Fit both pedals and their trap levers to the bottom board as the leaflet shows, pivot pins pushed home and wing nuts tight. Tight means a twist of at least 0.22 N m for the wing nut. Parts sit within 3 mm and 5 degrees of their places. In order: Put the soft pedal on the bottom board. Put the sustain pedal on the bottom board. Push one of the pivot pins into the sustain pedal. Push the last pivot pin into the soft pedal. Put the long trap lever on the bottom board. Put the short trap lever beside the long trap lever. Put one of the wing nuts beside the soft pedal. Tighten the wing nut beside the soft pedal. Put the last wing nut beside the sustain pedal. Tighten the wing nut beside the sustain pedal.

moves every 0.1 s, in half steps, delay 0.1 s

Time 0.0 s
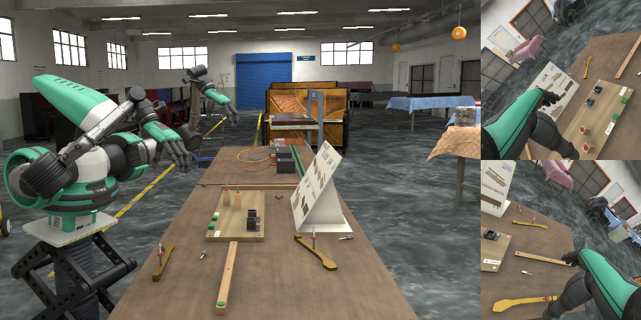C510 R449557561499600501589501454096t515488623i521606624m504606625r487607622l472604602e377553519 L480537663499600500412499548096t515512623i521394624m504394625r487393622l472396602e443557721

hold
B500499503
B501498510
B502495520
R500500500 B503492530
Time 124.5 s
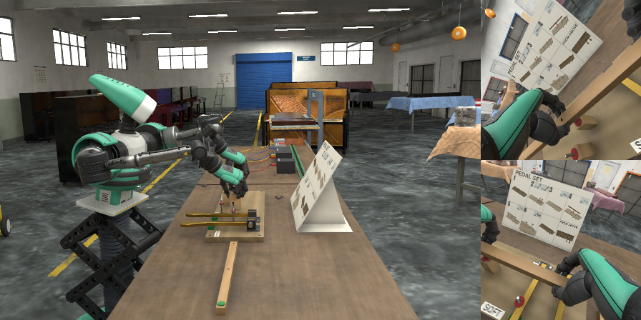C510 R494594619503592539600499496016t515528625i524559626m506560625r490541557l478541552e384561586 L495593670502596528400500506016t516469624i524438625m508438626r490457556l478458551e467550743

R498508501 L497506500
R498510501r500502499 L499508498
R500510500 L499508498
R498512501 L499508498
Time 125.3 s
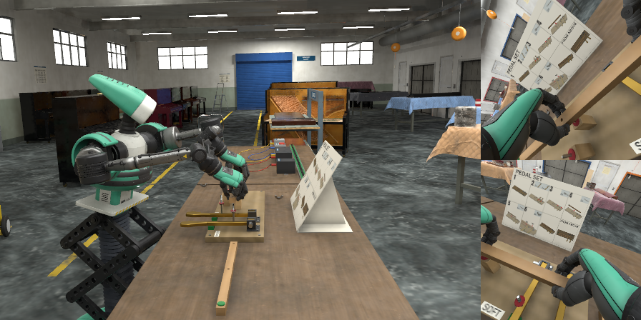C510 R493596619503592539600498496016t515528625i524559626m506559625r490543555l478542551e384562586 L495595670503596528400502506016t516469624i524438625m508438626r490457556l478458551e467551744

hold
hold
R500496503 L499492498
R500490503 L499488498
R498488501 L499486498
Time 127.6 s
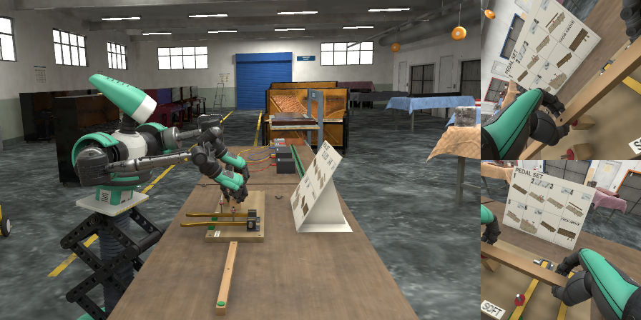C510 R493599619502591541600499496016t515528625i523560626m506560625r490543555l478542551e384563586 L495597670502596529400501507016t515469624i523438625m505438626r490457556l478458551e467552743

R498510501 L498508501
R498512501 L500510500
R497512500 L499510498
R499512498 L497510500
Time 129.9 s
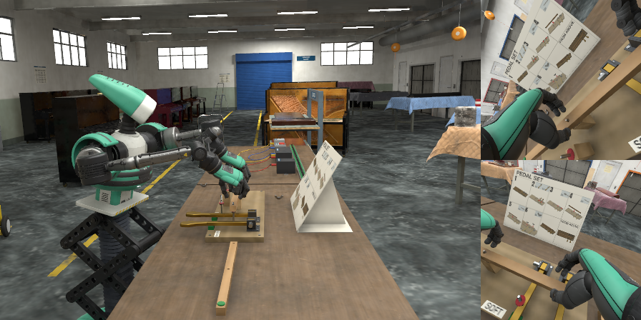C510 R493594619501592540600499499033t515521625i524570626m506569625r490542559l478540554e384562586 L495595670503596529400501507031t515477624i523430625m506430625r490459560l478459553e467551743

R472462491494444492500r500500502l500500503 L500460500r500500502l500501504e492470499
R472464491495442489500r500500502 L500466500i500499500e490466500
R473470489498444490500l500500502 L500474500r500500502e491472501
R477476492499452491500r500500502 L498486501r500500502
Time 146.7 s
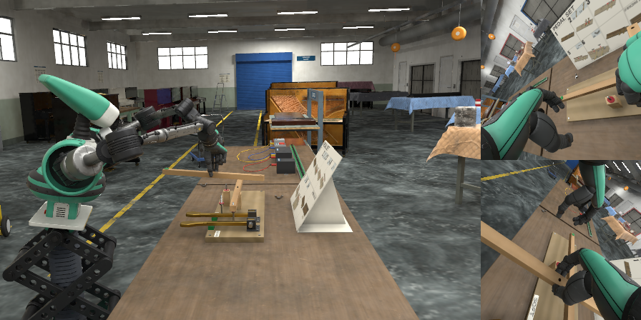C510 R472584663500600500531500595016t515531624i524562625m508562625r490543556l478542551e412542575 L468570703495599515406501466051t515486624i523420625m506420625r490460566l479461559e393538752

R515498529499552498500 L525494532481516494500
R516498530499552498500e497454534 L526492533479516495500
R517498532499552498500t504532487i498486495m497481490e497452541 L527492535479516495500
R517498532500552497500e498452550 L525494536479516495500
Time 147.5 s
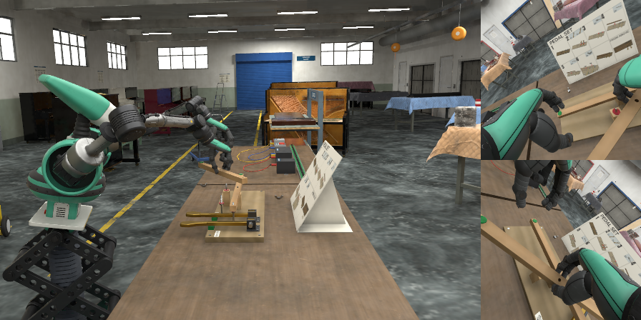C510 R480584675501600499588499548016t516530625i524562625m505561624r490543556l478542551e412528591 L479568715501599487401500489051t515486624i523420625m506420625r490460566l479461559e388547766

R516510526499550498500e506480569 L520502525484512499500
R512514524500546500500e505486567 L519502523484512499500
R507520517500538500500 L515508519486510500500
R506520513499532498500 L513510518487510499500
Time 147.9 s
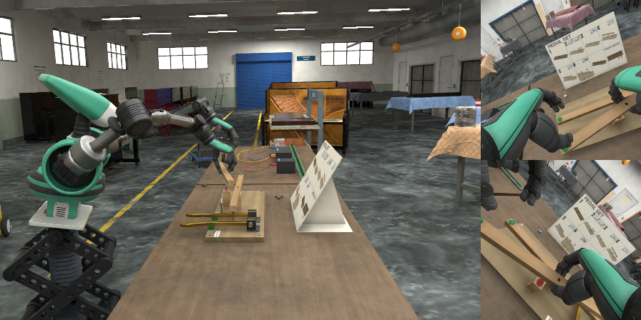C510 R483586680502600498598499518016t517530625i524561625m509561624r490543556l478542551e414524604 L483568720500597477400500497051t515486624i523420625m506420625r490460566l479461559e388551768

R505516507499524498500 L510510515490508500500
R501512504500516500500e508510519 L509512513490508500500
R500506503500508500500 L506512508493506500500
R500502500 L503514505493504500500
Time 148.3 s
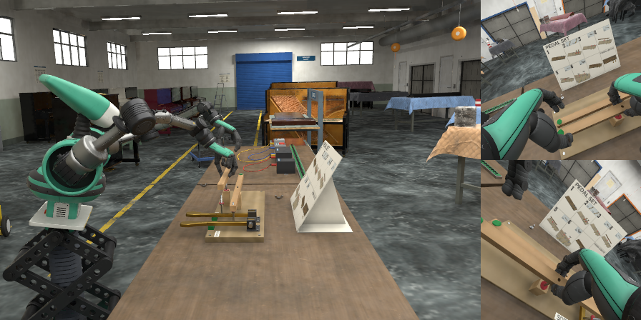C510 R484591682501600498600499496016t517530625i524561625m509561624r490543556l478542551e415525611 L486571723498595467400500505051t515486624i523420625m506420625r490460566l479461559e388555769

L501512502496504501500
L501512502
hold
hold
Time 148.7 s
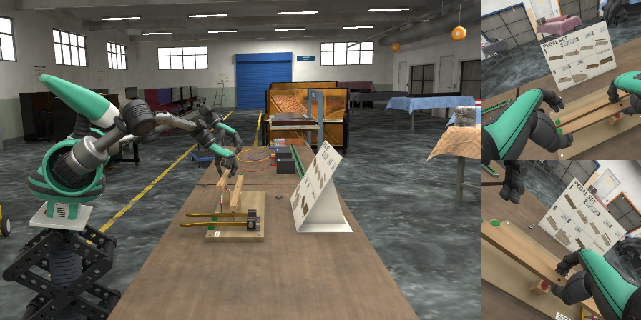C510 R485591682501600498600499495016t517530625i524561625m509561624r490543556l478542551e415526612 L487574724496593464400499508051t515486624i523420625m506420625r490460566l479461559e388557769

hold
L503512500
L504526502497500500500
L504538502e496514508
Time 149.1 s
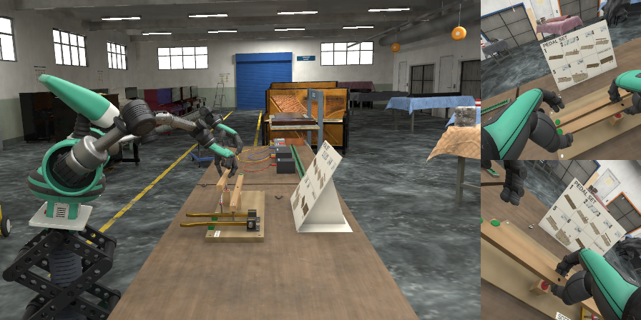C510 R485591682501600498600498495016t517530625i524561625m509561624r490543556l478542551e415526612 L487575724497593464400499508051t515486624i523420625m506420625r490460566l479461559e388558769

L501544502e492514510
L498546501
L498546497
L499542498
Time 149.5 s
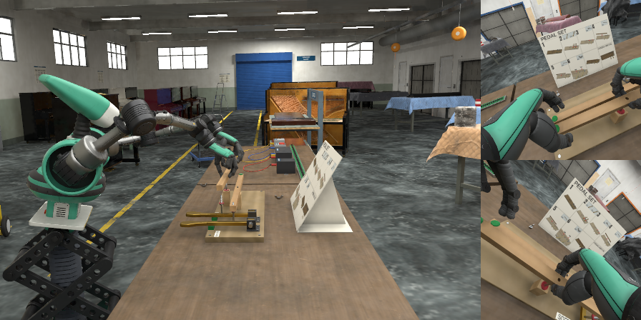C510 R485591682501600498600499495016t517530625i524561625m509561624r490543556l478542551e415526612 L488585724497593463400500508051t515486624i523420625m506420625r490460566l479461559e387561771

L499536498
Rt501532486 L500524500
L500514500
hold
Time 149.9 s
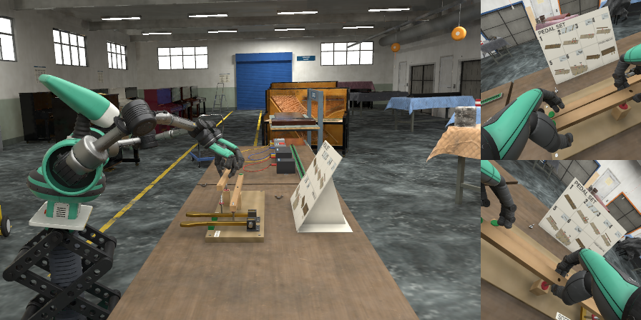C510 R485591682501600498600499495016t517530625i524561625m509561624r490543556l478542551e415526612 L488591724497593463400500508051t515486624i523420625m506420625r490460566l479461559e387565772

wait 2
L498500501500502500500t500495500i500504500m500505500
L497500502
Lt500495500i500505500m500505500
Lt500496500i500504500m500505500
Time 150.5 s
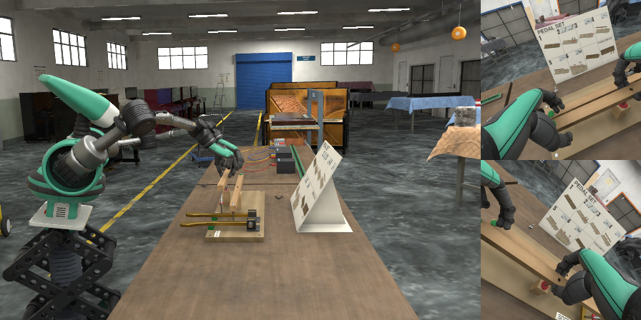C510 R485591682501600498600499495016t516530624i524561625m509561624r490543556l478542551e415526612 L487592724496593463400500509044t515483624i523423625m506424625r490460566l479461559e387565772

L497498500500498500500t500496500i500504500m500505500
Ri498487495m496482490 Li500504500m500505500
Lt500496500i500504500m500505500
Lt500496500i500504500m500505500
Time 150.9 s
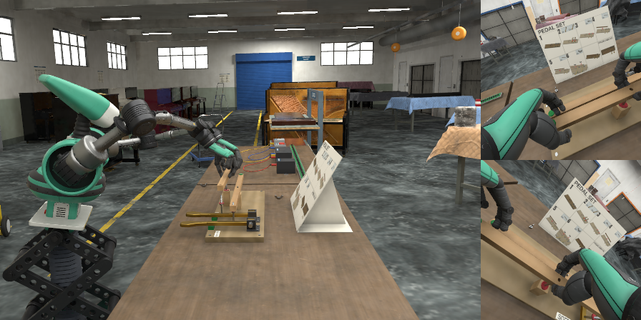C510 R485591682501600498600499495016t516530624i524561625m507561624r490543556l478542551e415526612 L487592724497593463400500508035t515479624i523428625m506429625r490460566l479461559e386565773

Rm502485492 Lt500496500i500504500m500499500
Lt500496500i500504500m500498500
Lt500496500i500504500
Lt500496500i500504500
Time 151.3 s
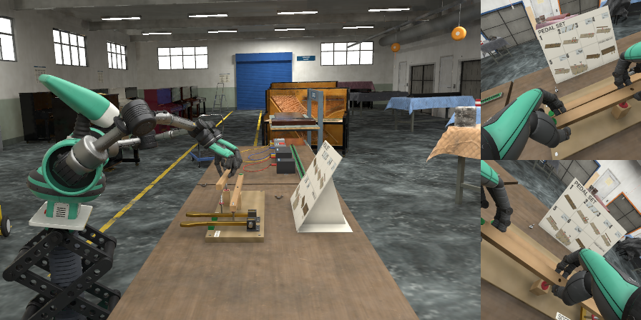C510 R485591682501600498600499495016t515530624i525561625m505561624r490543556l478542551e415526612 L487592725497593463400500508027t515474624i523433625m506431625r490460566l479461559e386565773

Lt500496500i500504500
Lt500496500i500504500
Lt500499500i500499500
R498502501 L500500500t501492498i500503499m500504499r500500499l500500499
R498506501501500502500 L499502498503500500500t501483494i499507497m500508497r500500497l500500498
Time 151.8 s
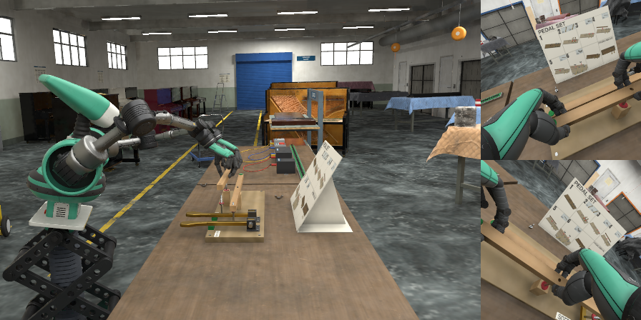C510 R485591682501600498600499495016t515530624i525561625m505561624r490543556l478542551e415526612 L487592725497593463400500508023t515471625i523436626m506430625r490460566l479461559e386565773

R499510498504498502500 L497504500504498502500t502478492i499511496m500511496l501500497
R499510498504498502500 L497506500504498502500t502481493i498512496r500500497
R499508498504498502500 L497504500504500502500i498514496r500500497l501499497
R499504498 L497504500
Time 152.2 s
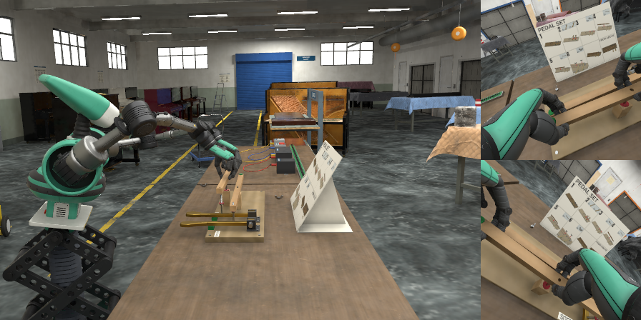C510 R484593682500600499600500496016t516530624i525562625m505561624r490543556l478542551e416527611 L487593725496594465400498507017t515467623i524436625m506435624r490460563l479461557e386565773

L497500500501500502500t502481493i498513496r500500497l500500498
R500500500 L498500501r500500497l500500498
hold
hold
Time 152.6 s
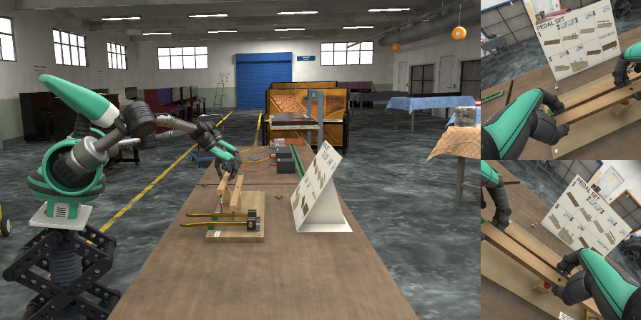C510 R484594682499600501600501496016t516530624i525562625m505561624r490543556l478542551e416527610 L487593725495594466400497507017t515468624i523436625m506435624r490460560l479461554e387565772

Lr500499498l500499498
R499498498500498500500 L497500500500498500500
R499500498500496503500i496486495m500484492 L496502501498496501500
R499502498 L496506501r500499499l500499499
R500506500 L498508501
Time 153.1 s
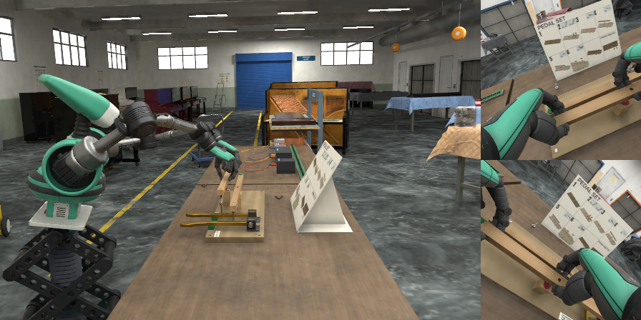C510 R484594682499600500600501497016t516530624i525562625m506561624r490543556l478542551e417527610 L486594725495594466400497506017t515467624i523436625m506435624r490459557l478460551e386565773

R500508500 L498508501
R500510500 L500508500r499498499l500499500
R499510498 L500510500
R499510498 L499512498
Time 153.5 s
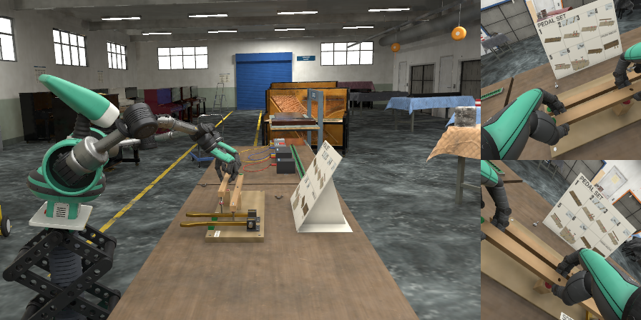C510 R485596682498600500600502498016t516530624i523562625m507561624r490543556l478542551e417528610 L486596725495594465400497505017t515467624i523436625m506435624r490458556l478459551e386566773

R500510500t501532487i498485494 L497512500
R498510501 L498510501
R497510500 L498510501
R497510500 L498510501
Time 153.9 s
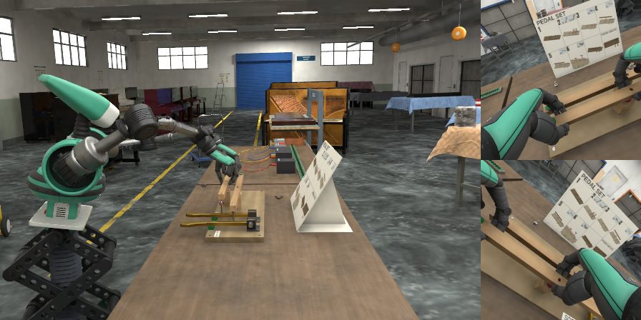C510 R485598682498600500600502498016t516530624i523561625m507561624r490543556l478542551e418529610 L486598725495594465400497505017t515467624i523436625m506435624r490457556l478458551e386567773

R497510500 L498510501
R497512500e508514494 L501510502
R497512500e510518493 L500510500
R499508498e507512495 L500510500
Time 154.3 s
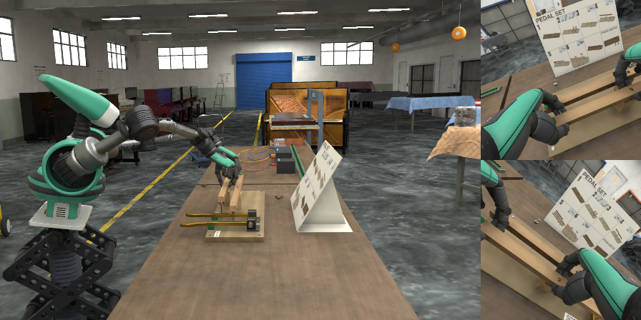C510 R484601682498600500600502498016t516530624i523562625m507561624r490543556l478542551e419531610 L486601725495594465400497505017t515467624i523436625m506435624r490457556l478458551e386568773

R497506500t500532487e503506498 L498506501
L498500501
hold
hold
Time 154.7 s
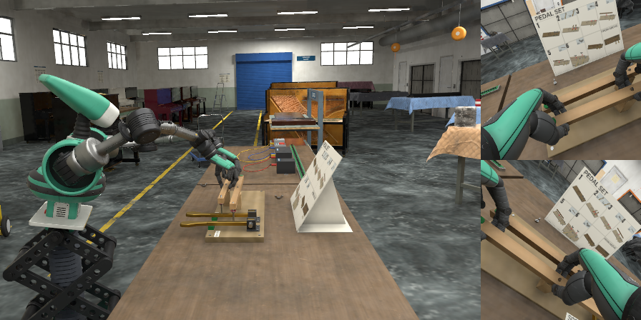C510 R484602682498600500600502498016t516530624i523562625m507561624r490543556l478542551e419532609 L486602725495594465400497505017t515468624i523436625m506435624r490457556l478458551e385569773

R499500498500502500500t499520494i499491497m499490496 Lt501488497i499508498m500504499
Rt500503499i500498499m500498499 L497498500502502499500t500498500i500501500m500501500
Rt500499500i500501500m500501500 Lt500501500i500499500m500499500
R497498500t500499500i500502500m500501500 Lt500501500i500499500m500498500
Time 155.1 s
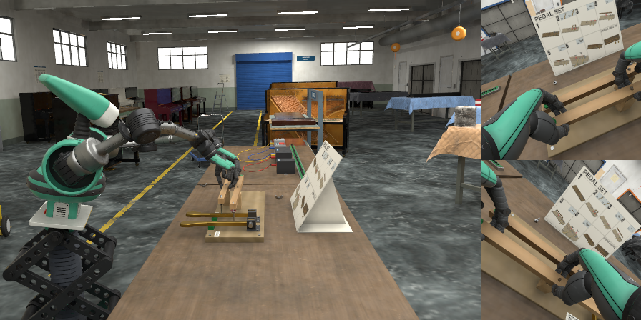C510 R484602682498600500600502497017t516530625i524562625m506561624r490543556l478542551e419532610 L486602725495594466400497506018t515468624i523436625m506435624r490457556l478458551e385569774

R497490500t500499500i500502500m500502500 L500490500t500502500i500498500m500498500
R500482500t500498500i500502500m500502500 L502478499t500502500i500498500m500497500
R500470500t500494500i500506500m500506500r500499502l500499502 L500460500t500503500i500497500m500497500
R502464499t499495499r500499504l500499503 L497450502t500503500m500499500r500501501l500500501e502474499
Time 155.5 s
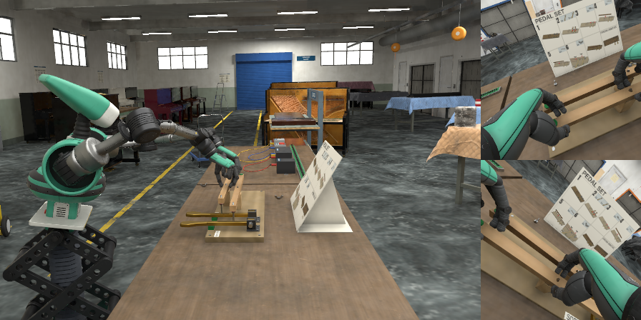C510 R484601682498600500600502497022t516528625i524565625m507564625r490543556l478542551e419532609 L486600725495594466400497506023t515471624i523433626m507432624r490457556l478458551e386568773

R502466499t499497499i500503500r501497505l501498506 L487450519504494499500t500504500r500502504l501502503
R500476500t499500500r500499506l501499503 L476462539509486499500i500499500m500500501r500501503l501503504
R498484501l501498504 L463484565512480499500r500501506l500501503
Rr500500504l501499503 L451506583514476500500t500501500r500501505l500501502
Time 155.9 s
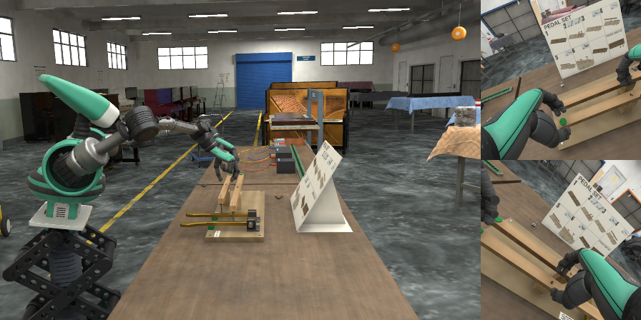C510 R485594682498600500600502497031t515523624i524569625m507570625r490540562l478540556e418530609 L483591730498595470400498499029t515475624i523431626m507431625r490459559l478460554e383563776

Rr500500502 L443522593516476501500r500500504l500500502
Rr500500502l500500502 L440528596516478501500r500500502e428500548
L441534597515478504500r500500502l501500502e431500541
Rr500500501 L444538598515478504500e434506534
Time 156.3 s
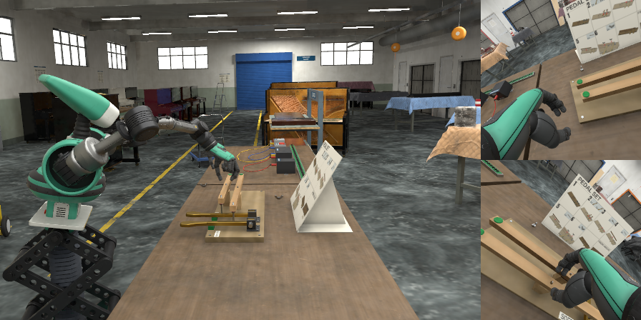C510 R485594682498600500600502497031t515524625i524569625m507570625r490540565l479539559e418530609 L471595750502598480402499482030t515475624i523431626m507431625r490459564l478460556e370563786

L444544598515478504500l500500502e437512529
L443546596515478504500r500500501l500500502e435510526
L447548588513478505500
L455544575512480504500
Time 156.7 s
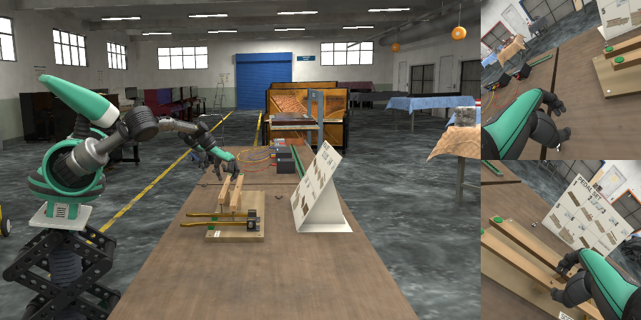C510 R485594682498600500600502497031t515524625i524569625m507570625r490540566l478539560e418530609 L459605771502600491406499466030t515475624i523431626m507431625r490459566l478461559e356565792

L465544561511484505500
L474540547509486503500
L485536530507490503500
L491528516504492502500
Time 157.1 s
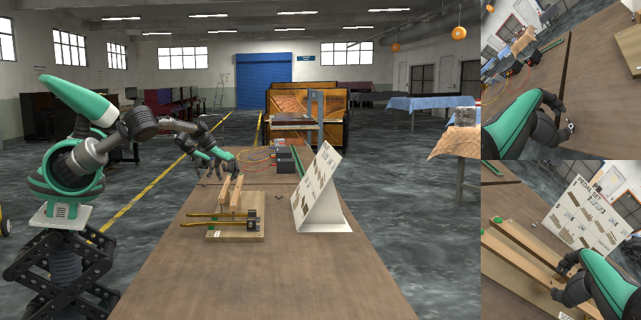C510 R485594682498600500600502497031t515524625i524569625m507570625r490540566l478539560e418530608 L452614783501600498411500455030t515475624i523431626m507431625r490459566l478461559e348567795

L495516506
hold
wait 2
Lt500502500i500498500
Lt500509502i499489502m499507496
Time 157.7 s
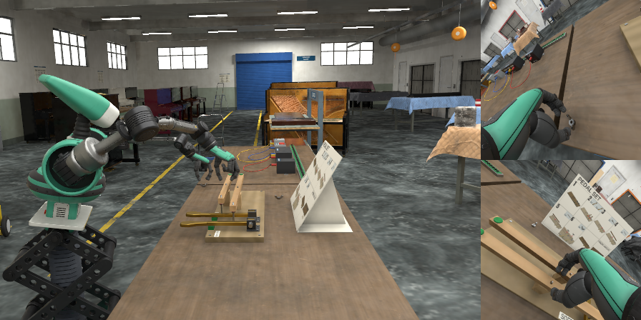C510 R485594682498600500600502497031t515524625i524569625m507570625r490540566l478539560e418530609 L451617784500600499412499453030t515475624i523431626m507431625r490459566l478461559e347568795

Lt500522502i497477502m498522478
Lt500529500i495470499m499523463
Lt501527497i495476496m502517458
Lt500517497i494486496m502505472
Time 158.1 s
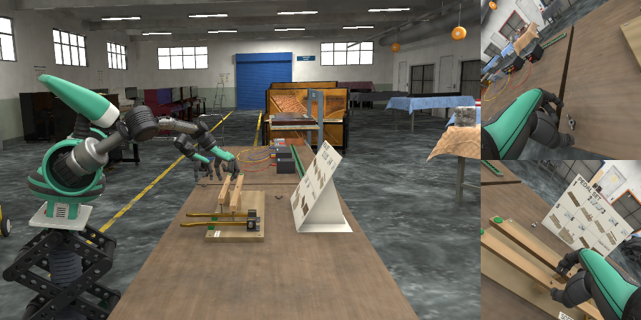C510 R485594682498600500600502497031t515524625i524569625m507570625r490540566l478539560e418530609 L452617784500600499412499453050t515495626i521408628m505451604r490459566l478461559e347568795

hold
Lt500503499m500500495
hold
L500502500t500494501i500506501
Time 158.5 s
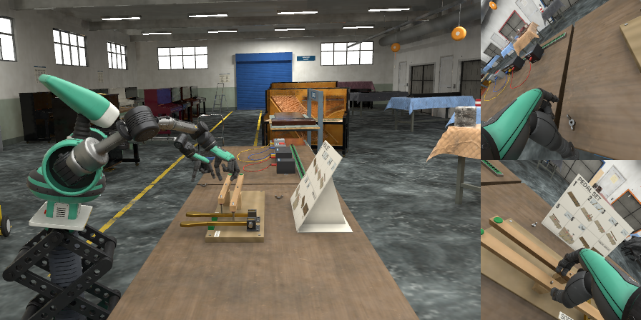C510 R485594682498600500600502497031t515524625i524569625m507570625r490540566l478539560e418530609 L452617784500600499412499453071t515512623i515395624m506456576r490459566l478461559e347568795

L500504500t500489502i500511502
L500508500501502502500t500486500i500511501
L499510498t500487496i500512496
L500512497t500490492i500512490
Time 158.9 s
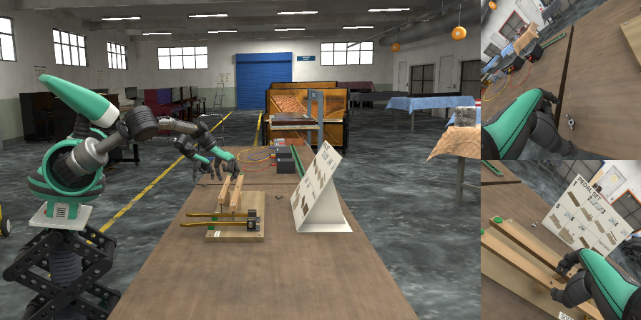C510 R485594682498600500600502497031t515524625i524569625m507570625r490540566l478539560e418530609 L452617785499600499411499454056t515502625i515405625m506456574r490459566l478461559e347568795

L502516499t500489485i500512485
L502520499t501492495i500503500
L500522500t500500498i500499498
L500522500t500499497i500500499
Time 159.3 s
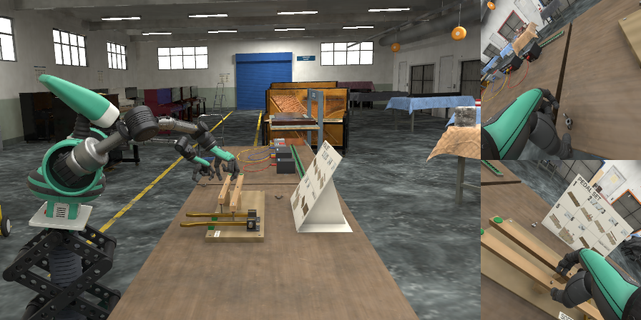C510 R485594682498600500600502497031t515524625i524569625m507570625r490540566l478539560e418530609 L452620784499600500411499454035t515488614i515419613m506456574r490459566l478461559e348569795

L497520500t500495495i501506495m500500499r500500499
L497516500t500500497i500500497m501500500r500501500
L498512501t500500501i500500499m501500500
L500506500t500497501i500503499m500500498r500500499l501500499
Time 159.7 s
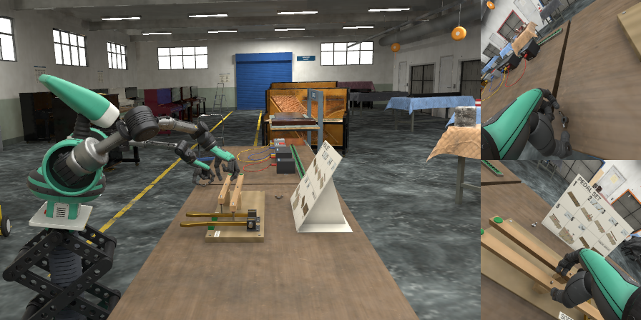C510 R485594682498600500600502497031t515524625i524569625m507570625r490540566l478539560e418530609 L452625784499600500411499454031t515485611i515421613m506456574r490459566l478461559e348570795

Lt499500500i500501500m499500500r500499500l501500500
Lt500497499i500504499m499500499r500499499l500500499
Lt501495498i501506498m500500497r500500497l500500497
Lt501494498r500500497
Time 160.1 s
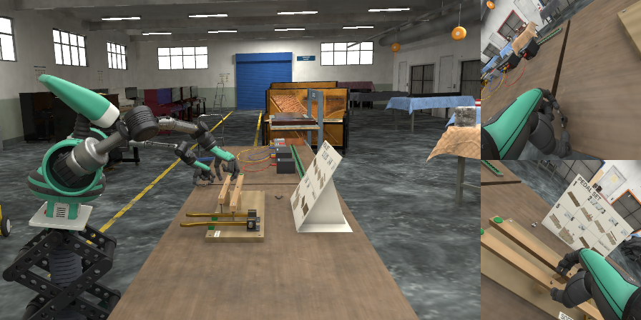C510 R485594682498600500600502497031t515524625i524569625m507570625r490540566l478539560e418530609 L452626784499600499411499454030t515484611i515422612m506457573r490459565l479461559e348570795

R500490500 L500502500t501500496i501499496m500500502r500500502l500500502
R500476500 L500504500t500502497i500498497r500500503
R500458500 L500504500499502498500t500502498i500503498
R498444501e488480504 Lt500497499
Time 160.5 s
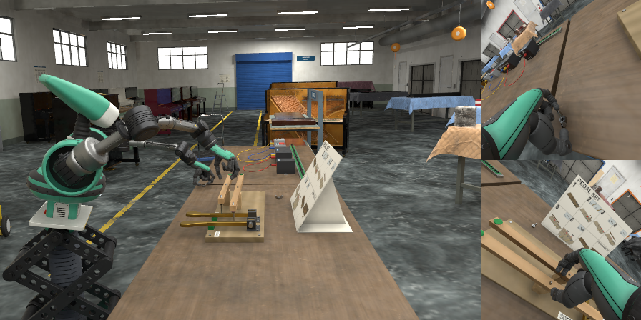C510 R485592682498600500600502497031t515524625i524569625m507570625r490540566l478539560e418530608 L452627784499600499411499454025t516481607i516425608m506457573r490460565l478461559e348570795

R498430501e485474506 Lt501495499i501505500
R497414502 Li501505500
R496404501 Lt501500500i500501500
R496400498 Lt500499500i501503499m500500499r500500499l501500499
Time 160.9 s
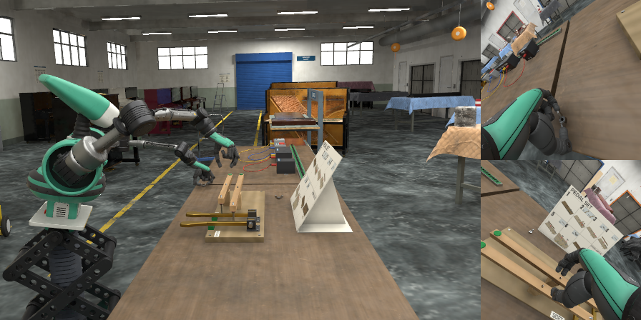C510 R484578682498600500600502497031t515524625i524569625m507570625r490540566l478539560e415525609 L452627784500600499411499455020t517479606i517430608m506456574r490460566l478460560e347570795

R499404498e483478514 Lt500495499i501506497m500500497r500500497l501500497
R500412500e483478521 Lt500492498i501508497
R500424500e486482522 Lm500500497r500500497
R502438499 Lt500491497i501510497m500500497r500500497l501500498
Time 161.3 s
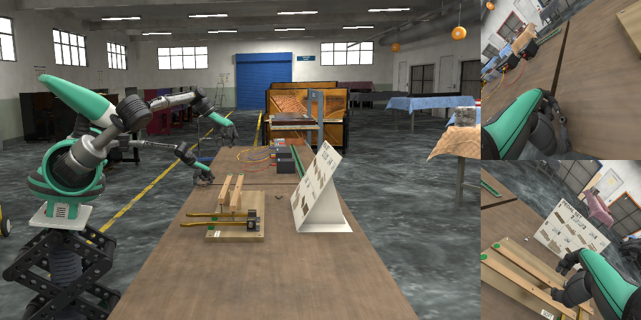C510 R484560682498600500600502497031t515524625i524569625m507570625r490540566l478539560e412521612 L452627784500600499411499455020t517478607i517431607m506456572r490460564l479460558e347570795

R502452499 L499494498m500500497l501500498
R502466499 L499486498m500500497r500500497l500500498
R501478502 L500476500m500500497r500500497l500500498
R500490500 L500468500
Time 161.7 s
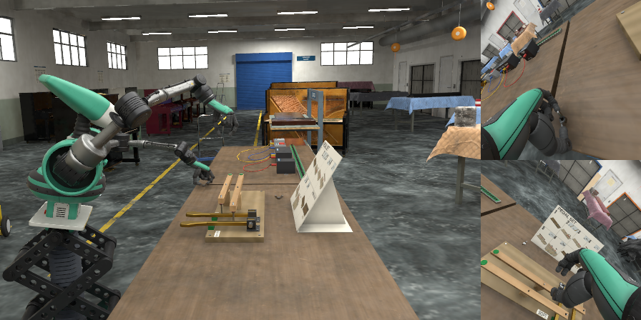C510 R484548682498600500600502497031t515524625i524569625m507570625r490540566l478539560e410519615 L452626784500600499411499455019t517478607i517431608m506456569r490460561l479460555e347570795

L499458498m500500497r500499497l500499498
L498446494500498500500e500482500
L494440485m500500497l500499498
L492436471500498500500
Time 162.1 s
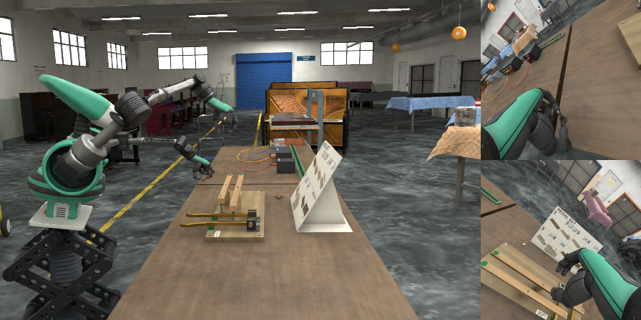C510 R484546682498600500600502497031t515524625i524569625m507570625r490540566l478539560e410519616 L452618784500600499411499454019t517477607i517431608m506456565r490459557l479460553e347568795

L488440455501496502500m500499498r500499499l500499499
L488440438501494502500
L487440421500494500500
L484438411500494500500r499498499
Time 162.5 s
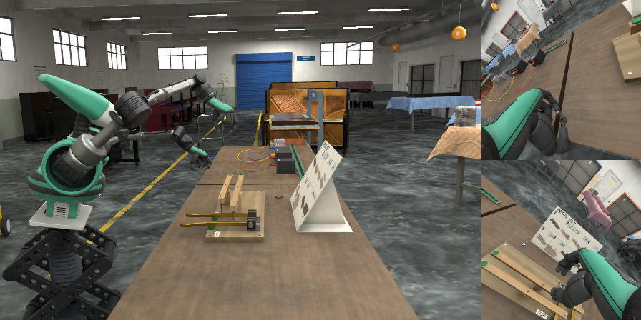C510 R484546682498600500600502497031t515524625i524569625m507570625r490540566l478539560e410519616 L449605775500600499412499452019t517477607i517431608m506455563r490458556l478459551e349565794

L485440405500494500500e540472487
L486444407498494501500
L485450415500494503500
L484458428500494503500
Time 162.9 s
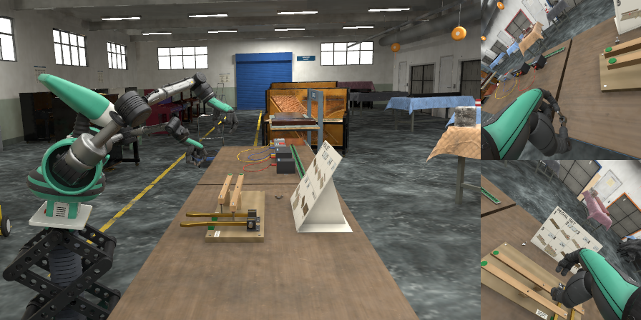C510 R484546682498600500600502497031t515524625i524569625m507570625r490540566l478539560e410518616 L447592756501600499415500448019t517477607i517431608m506455562r490457556l478458551e356560792

L488462445500496500500
L493472461500498500500
R498498501 L496482476
hold
